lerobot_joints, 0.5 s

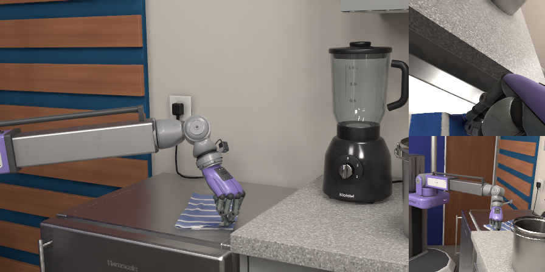R joints 12 95 315 -22 -75 49, 880 -233 873, -7 12 -99, 50 -85 -14, 0, tips 16 39 123, 23 50 120, 8 51 124, -8 28 64, -17 31 57. Torso joints 522. Camera 486 -1565 1332, 24 95 -18, 97 -25 -2
{"j1.pos": 12.4, "j2.pos": 94.7, "j3.pos": 315.0, "j4.pos": -21.8, "j5.pos": -74.9, "j6.pos": 49.1, "grip.pos": 0, "thumb_x.pos": 15.6, "thumb_y.pos": 38.6, "thumb_z.pos": 123.4, "index_x.pos": 23.3, "index_y.pos": 50.5, "index_z.pos": 119.9, "middle_x.pos": 8.3, "middle_y.pos": 50.7, "middle_z.pos": 124.5, "ring_x.pos": -7.7, "ring_y.pos": 28.4, "ring_z.pos": 64.0, "little_x.pos": -17.1, "little_y.pos": 30.8, "little_z.pos": 56.6, "t1.pos": 522.4}

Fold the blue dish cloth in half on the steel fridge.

{"j1.pos": 12.7, "j2.pos": 94.5, "j3.pos": 317.8, "j4.pos": -21.6, "j5.pos": -74.7, "j6.pos": 48.8, "grip.pos": 0, "thumb_x.pos": 16.1, "thumb_y.pos": 48.1, "thumb_z.pos": 117.9, "index_x.pos": 22.8, "index_y.pos": 53.0, "index_z.pos": 120.4, "middle_x.pos": 5.8, "middle_y.pos": 50.7, "middle_z.pos": 121.5, "ring_x.pos": -8.7, "ring_y.pos": 29.4, "ring_z.pos": 68.0, "little_x.pos": -17.1, "little_y.pos": 30.8, "little_z.pos": 60.1, "t1.pos": 522.4}
